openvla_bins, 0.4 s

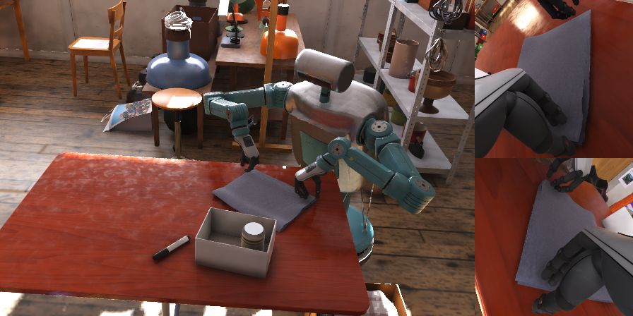R 45 43 1696, -8 82 57, 47 54 -70, 23, tips 10 5 125, 20 42 122, 5 43 123. L 242 130 1572, 4 86 51, 100 -4 -1, 23, tips 10 -4 125, 20 -39 121, 5 -46 123. Camera 1684, 5 -85 -52

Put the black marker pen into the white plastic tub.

128 107 114 123 131 128 61 128 128 128 128 128 128 128 128 128 134 108 113 129 130 125 62 128 128 128 128 128 128 128 128 128
